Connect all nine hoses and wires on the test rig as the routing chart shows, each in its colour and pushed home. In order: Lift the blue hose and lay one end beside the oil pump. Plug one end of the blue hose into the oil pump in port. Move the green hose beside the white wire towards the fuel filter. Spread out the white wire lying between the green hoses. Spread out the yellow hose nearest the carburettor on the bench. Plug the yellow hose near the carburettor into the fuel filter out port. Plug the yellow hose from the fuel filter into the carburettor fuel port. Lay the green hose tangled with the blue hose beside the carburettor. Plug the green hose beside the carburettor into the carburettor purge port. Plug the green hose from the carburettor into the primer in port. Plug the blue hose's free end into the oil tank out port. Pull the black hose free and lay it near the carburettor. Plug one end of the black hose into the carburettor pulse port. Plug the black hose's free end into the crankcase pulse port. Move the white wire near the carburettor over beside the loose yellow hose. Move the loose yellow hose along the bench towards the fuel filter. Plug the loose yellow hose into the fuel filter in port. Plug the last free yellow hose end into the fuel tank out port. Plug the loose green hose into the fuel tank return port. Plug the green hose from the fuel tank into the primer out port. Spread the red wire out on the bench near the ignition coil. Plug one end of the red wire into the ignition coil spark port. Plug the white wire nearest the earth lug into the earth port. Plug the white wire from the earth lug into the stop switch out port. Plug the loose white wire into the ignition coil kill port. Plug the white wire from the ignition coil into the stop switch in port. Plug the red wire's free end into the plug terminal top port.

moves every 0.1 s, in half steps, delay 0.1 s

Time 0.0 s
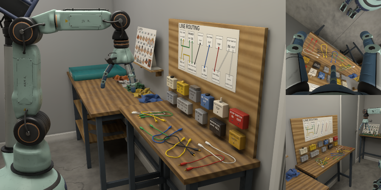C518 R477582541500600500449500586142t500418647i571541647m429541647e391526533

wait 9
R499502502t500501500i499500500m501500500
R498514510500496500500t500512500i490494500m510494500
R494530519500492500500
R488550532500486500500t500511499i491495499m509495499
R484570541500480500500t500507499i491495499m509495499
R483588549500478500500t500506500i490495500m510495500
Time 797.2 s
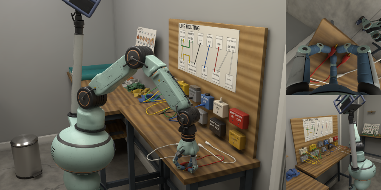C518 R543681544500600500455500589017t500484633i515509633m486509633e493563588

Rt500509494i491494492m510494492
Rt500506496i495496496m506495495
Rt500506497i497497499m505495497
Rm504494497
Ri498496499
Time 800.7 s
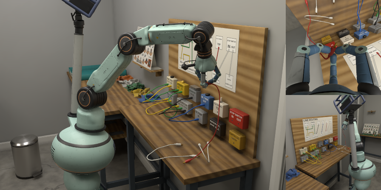C518 R567592574516593533541463583011t500484632i511506631m489507631e484548599

R504486507505508497500t500508495i501496499
hold
R500500500
hold
hold
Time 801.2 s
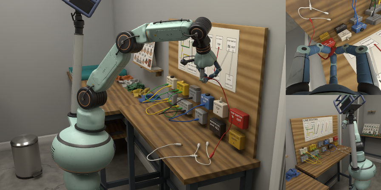C518 R569587577522591536548458577012t500484632i511506631m489507632e483547600

hold
hold
hold
hold
hold
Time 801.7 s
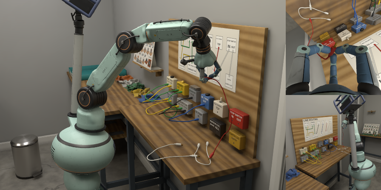C518 R569587577522591536548458577012t500484632i511506631m489507632e483547600

hold
hold
R499486504504506499500
R495472511507514498500
R489460520509520498500
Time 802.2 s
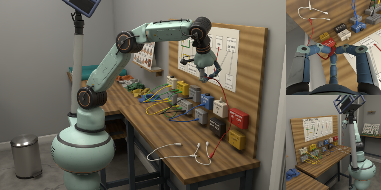C518 R569587577523590536549457576012t500484632i511506631m489507632e482547600

R484452531511526497500
R484454541509528498500
R482462549508528500500
R481472555506526501500i500496499m503494496
R479482561503522503500t500509494i499495498m504493495
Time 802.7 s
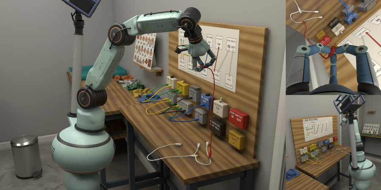C518 R566575585533587537563451560012t500484632i511506631m489507632e472538608

R477490560503520505500t500510494i498494498m505492495
R479496561501518506500i498494497m505492494
R479498561500518508500t500509494
R479498561500518508500
R479498561502518507500t500508495i500495499m504492496
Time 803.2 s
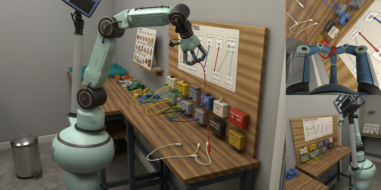C518 R559572602536588532577452543011t500484632i511506631m489507631e460531620

R480498559502516507500t500509495i499494498m505491495
R480500559502516507500t500508495i500495499m504492496
R480500557502516507500m503493496
R484498548501512504500t500507496i501497500m502494497
R488498534501508504500
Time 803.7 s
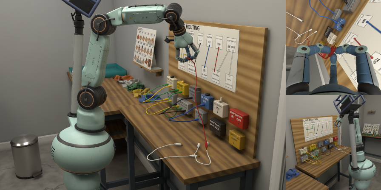C518 R554572619536589528585457529012t500484632i511506631m489507632e449528627

R494500517501506502500
Rt500508495i501496499
hold
R500498500500498500500
hold
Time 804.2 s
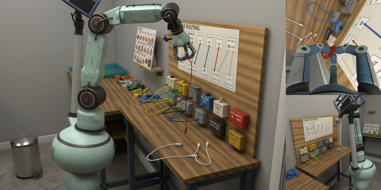C518 R552572623535590526587458525012t500484632i512506631m489507632e447528629

R500500500
hold
hold
hold
hold
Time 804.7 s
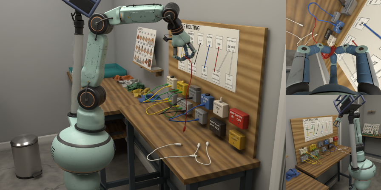C518 R552572623535590527587458526012t500484632i512506631m489507632e447528629

hold
hold
hold
hold
hold
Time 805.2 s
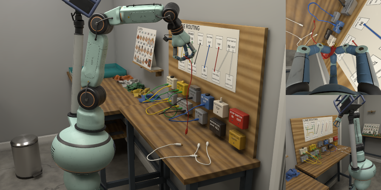C518 R552572623535590527587458526012t500484632i512506631m489507632e447528629

hold
hold
hold
hold
hold
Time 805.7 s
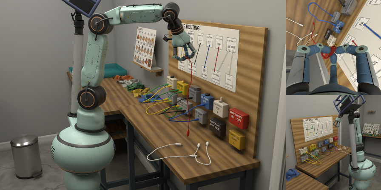C518 R552572623535590527587458526012t500484632i512506631m489507632e447528629

hold
hold
hold
hold
hold
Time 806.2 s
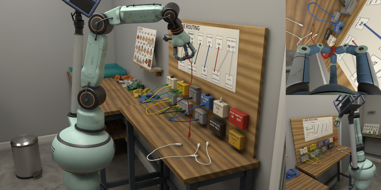C518 R552572623535590527587458526012t500484632i512506631m489507632e447528629

hold
hold
hold
hold
hold
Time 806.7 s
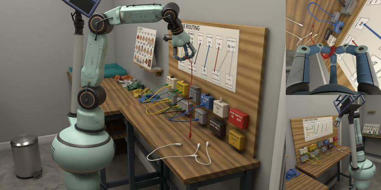C518 R552572623535590527587458526012t500484632i512506631m489507632e447528629

hold
hold
hold
hold
hold
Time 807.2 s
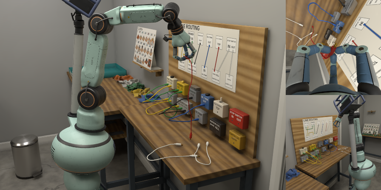C518 R552572623535590527587458526012t500484632i512506631m489507632e447528629

hold
hold
hold
hold
hold
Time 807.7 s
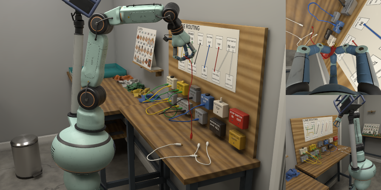C518 R552572623535590527587458526012t500484632i512506631m489507632e447528629

hold
hold
hold
hold
hold
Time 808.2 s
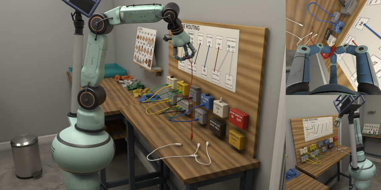C518 R552572623535590527587458526012t500484632i512506631m489507632e447528629

hold
hold
hold
hold
hold
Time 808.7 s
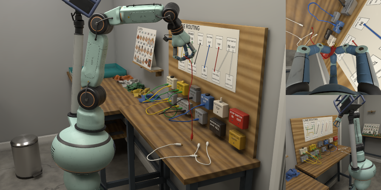C518 R552572623535590527587458526012t500484632i512506631m489507632e447528629

hold
hold
hold
hold
R503492505
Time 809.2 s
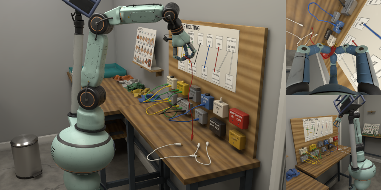C518 R552572623535590527587458526012t500484632i512506631m489507632e447528629

R506484510
R509482514
R511484515
R512488517
R514492518
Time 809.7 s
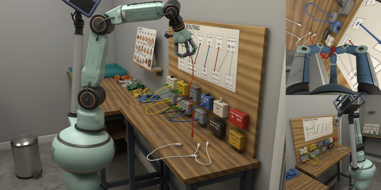C518 R554568626535590526587458526012t500484632i512506631m489507632e449528628

R514496518
R514500520
R514500520
R512500519
R512504517
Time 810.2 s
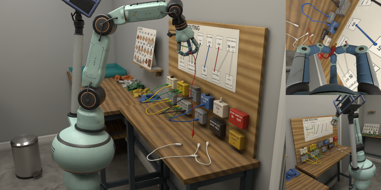C518 R558567632535590526587458526012t500484632i512506631m489507632e452529628

R511508515
R508516510
R502522507
R500526502
R495528497
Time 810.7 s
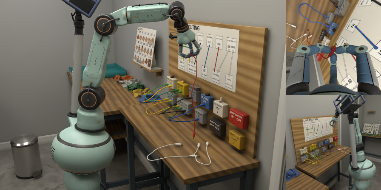C518 R560570635535590527587458526012t500484632i512506631m489507632e453529628

R487530493
R478532490498498501500
R466534488495496503500
R459532484
R456532479497496503500i500496499m503494496
